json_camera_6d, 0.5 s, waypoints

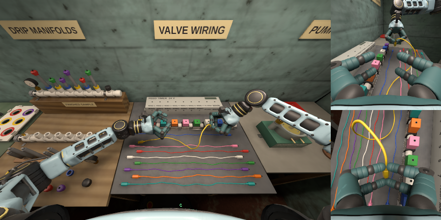R 231 91 552, -56 61 55, -15 -73 66, 0, tips 19 -8 108, 19 9 109, -19 6 109, -19 -6 109. L 21 57 527, 98 -14 17, 22 73 -65, 38, tips 19 27 112, 19 -27 112, -19 -27 112, -19 27 112. Base. Head 0 49. Camera 592, 0 -66 -75
{"right": {"position": [0.231, 0.091, 0.552], "rotation": [-0.814, -0.292, -0.502, -0.146, -0.734, 0.663], "gripper": 0.000, "thumb": [0.019, -0.008, 0.108], "index": [0.019, 0.009, 0.109], "middle": [-0.019, 0.006, 0.109], "ring": [-0.019, -0.006, 0.109]}, "left": {"position": [0.021, 0.057, 0.527], "rotation": [0.036, -0.668, -0.744, 0.217, 0.732, -0.646], "gripper": 0.038, "thumb": [0.019, 0.027, 0.112], "index": [0.019, -0.027, 0.112], "middle": [-0.019, -0.027, 0.112], "ring": [-0.019, 0.027, 0.112]}, "base": [0.000, 0.000, 0.000], "head": [-0.001, 0.850]}

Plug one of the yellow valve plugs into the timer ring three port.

{"right": {"position": [0.146, 0.070, 0.543], "rotation": [-0.492, -0.511, -0.704, -0.166, -0.739, 0.653], "gripper": 0.000, "thumb": [0.019, -0.006, 0.107], "index": [0.019, 0.005, 0.106], "middle": [-0.019, 0.003, 0.106], "ring": [-0.019, -0.002, 0.106]}, "left": {"position": [0.059, 0.050, 0.528], "rotation": [0.001, -0.657, -0.754, 0.210, 0.737, -0.643], "gripper": 0.038, "thumb": [0.019, 0.027, 0.112], "index": [0.019, -0.028, 0.112], "middle": [-0.019, -0.028, 0.112], "ring": [-0.019, 0.028, 0.112]}, "base": [0.000, 0.000, 0.000], "head": [-0.002, 0.850]}
